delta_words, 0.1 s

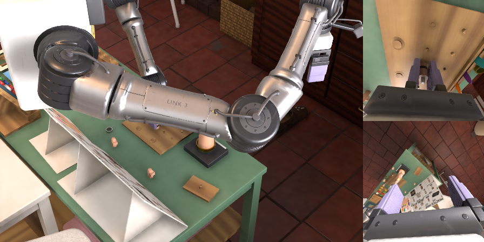R 290 791 1013, 0 100 0, 14 0 -99, 94. L -112 1320 1363, -1 100 0, 74 0 68, 17. Camera 1350, -1 69 72, 100 2 0

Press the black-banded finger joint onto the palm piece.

R right 0 L right 0 close 17
